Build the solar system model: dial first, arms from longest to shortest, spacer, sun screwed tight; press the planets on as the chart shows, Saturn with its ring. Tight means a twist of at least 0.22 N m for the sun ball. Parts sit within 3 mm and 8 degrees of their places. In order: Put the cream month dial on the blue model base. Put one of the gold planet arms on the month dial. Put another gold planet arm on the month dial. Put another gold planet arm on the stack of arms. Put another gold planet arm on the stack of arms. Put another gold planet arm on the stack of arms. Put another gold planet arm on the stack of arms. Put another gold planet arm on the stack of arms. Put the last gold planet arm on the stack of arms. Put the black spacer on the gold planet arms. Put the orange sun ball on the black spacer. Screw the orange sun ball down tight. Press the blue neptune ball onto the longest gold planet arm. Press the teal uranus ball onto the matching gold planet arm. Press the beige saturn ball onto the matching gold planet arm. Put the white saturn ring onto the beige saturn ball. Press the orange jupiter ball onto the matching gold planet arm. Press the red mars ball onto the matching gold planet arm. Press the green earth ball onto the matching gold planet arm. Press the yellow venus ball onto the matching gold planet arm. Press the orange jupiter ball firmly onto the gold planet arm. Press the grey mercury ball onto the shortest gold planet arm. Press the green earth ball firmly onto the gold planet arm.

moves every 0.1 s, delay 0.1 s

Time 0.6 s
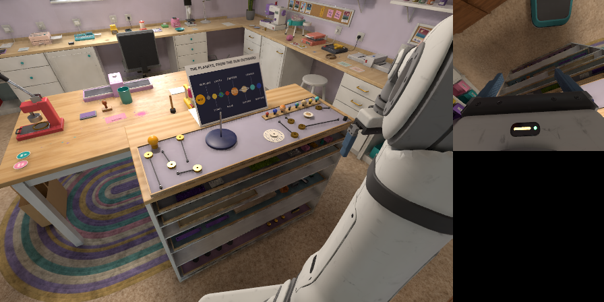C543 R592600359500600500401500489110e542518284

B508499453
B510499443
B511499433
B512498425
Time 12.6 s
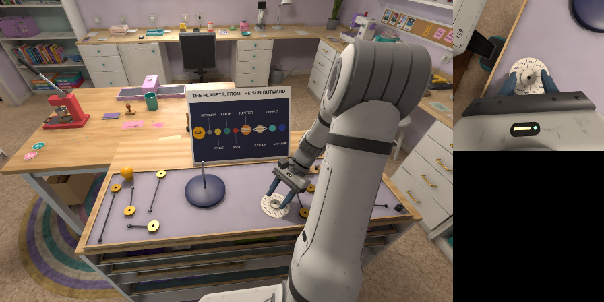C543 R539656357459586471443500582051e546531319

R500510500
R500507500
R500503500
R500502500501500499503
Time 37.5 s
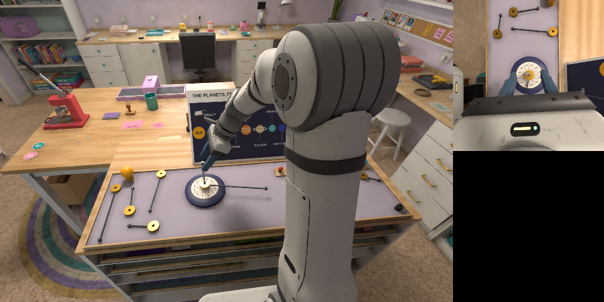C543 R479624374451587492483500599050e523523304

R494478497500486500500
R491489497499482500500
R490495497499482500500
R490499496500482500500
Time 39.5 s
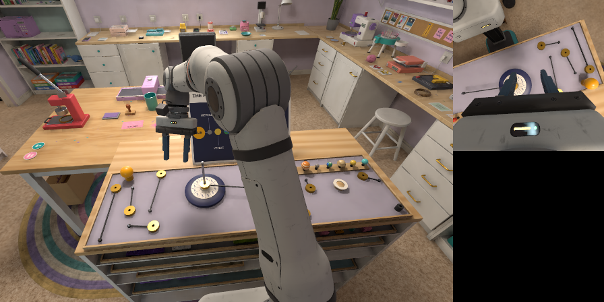C543 R458616367494587451401500512050e504534318

R490500497500483500500
R490500498500483500500
R490500498500483500500
R490501497500482500500
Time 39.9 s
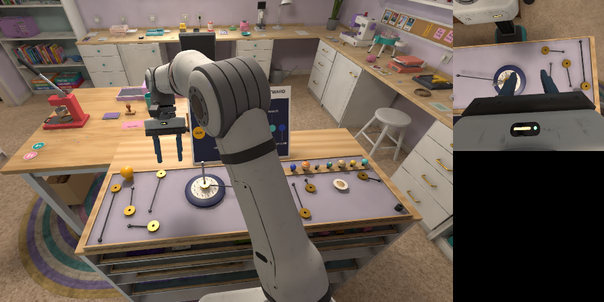C543 R454616366508587451401500485050e498537320

R490501497500482500500
R490501497500483500500
R491500498500483500500
R491500498500483500500
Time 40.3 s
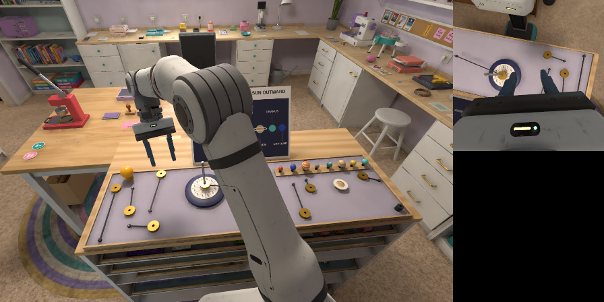C543 R450616365520587455409500459050e492540320

R489501498500482500500
R489501498500482500500
R490501498500483500500
R489500498500483500500
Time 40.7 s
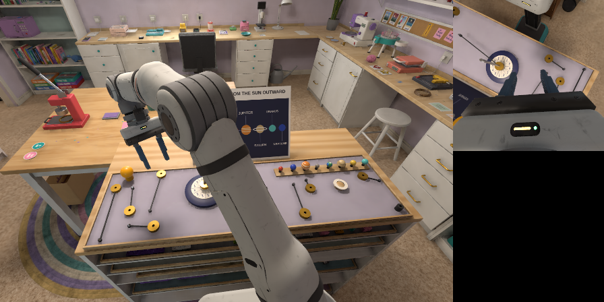C543 R445617364532587462423500436050e486542319

R489500498500483500500
R489501497500483500500
R490502498500482500500
R490501498500482500500
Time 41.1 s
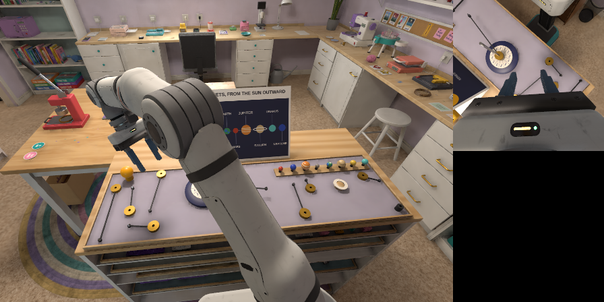C543 R440617363541587471442500419050e481544317

R489501498500483500500
R489501500500483500500
R488502501500483500500
R487503501500483500500
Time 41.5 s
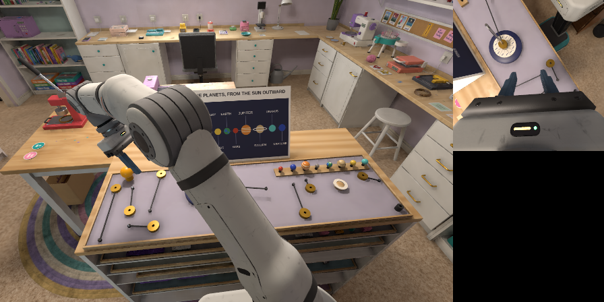C543 R436618363547587483466500406050e477545314

R487504500500482500500
R487504501500482500500
R487504501500483500500
R486505502500483500500
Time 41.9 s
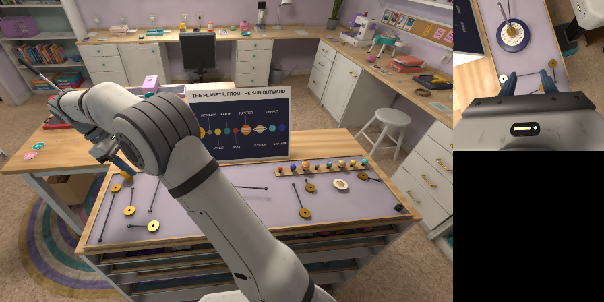C543 R430620364550586496492500400050e473547312

R484505502501482500500
R484507504501482500500
R483510505500483500500
R482512507500483500500
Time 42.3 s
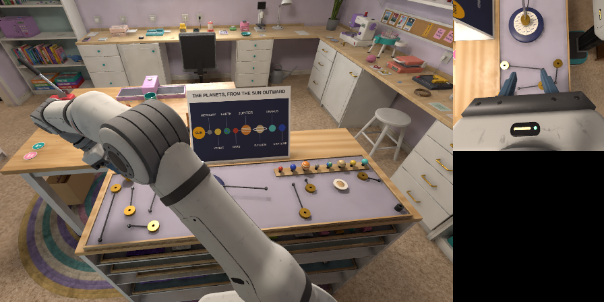C543 R423622365550586509519500402050e469548309

R480512508500482501500
R480513507500482501500
R480515508500483500500
R479515508500483500500
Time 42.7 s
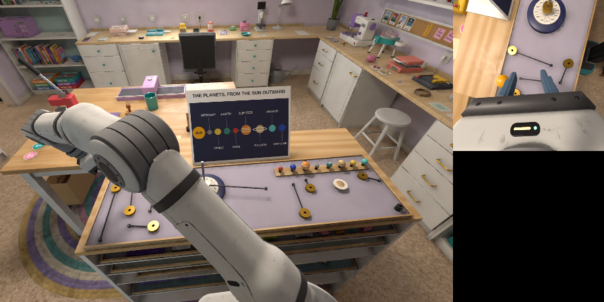C543 R414628368545587522544500410050e465552309

R479515508500482500500
R479514508501482501500
R478514508500483501500
R477513508500483500500
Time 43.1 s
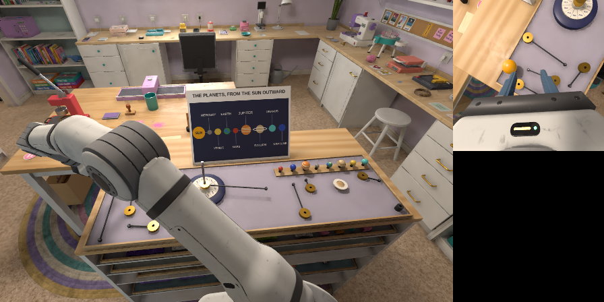C543 R405635372538587533566500425050e460557308

R478514509500482500500
R479519509500483500500
R482523508500485501500
R488523505501491501500
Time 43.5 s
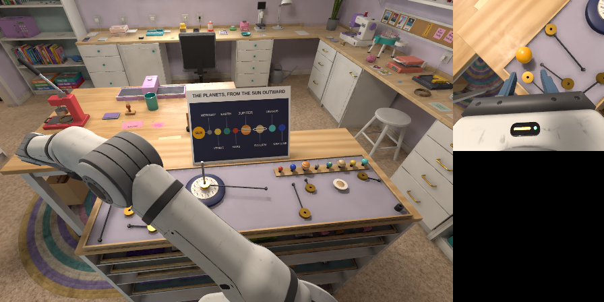C543 R395642376528587541583499444050e456562309

R495519502501496500500
R499515500
R500511500
R500506500
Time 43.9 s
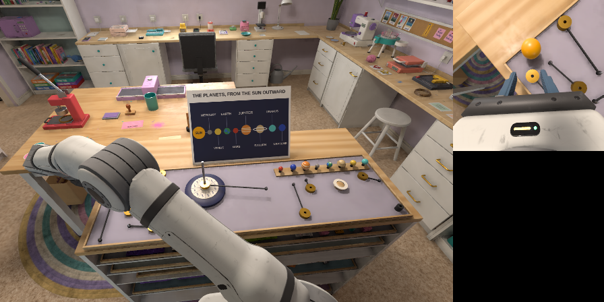C543 R393650377526586543586500450050e454566309

hold
hold
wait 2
R503504499500500500494
R505508498
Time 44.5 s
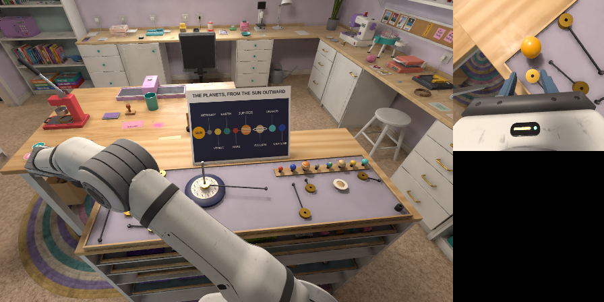C543 R393651377526586543586500450050e454567310

R506512499
R505514499500500500504
R503513500500500500514
R501510501
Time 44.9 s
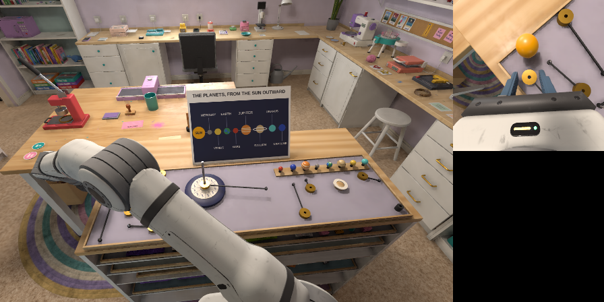C543 R395656376526586543586500450044e454566310

R500507500
R499504499500500501491
hold
R500500500
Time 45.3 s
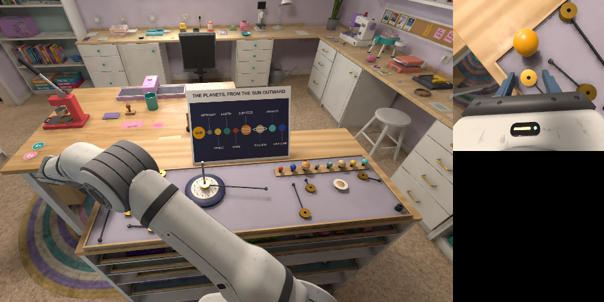C543 R395660376525586543586500449055e454568310

hold
R500499500500500500460
R500499500500500500460
R500500500500500500464
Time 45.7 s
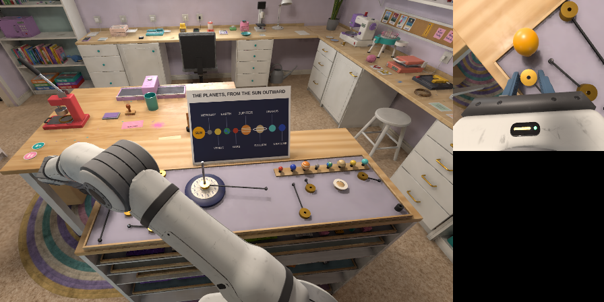C543 R395660376525587543586500450036e454568310

hold
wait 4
R500495500
R500489500
R500482500
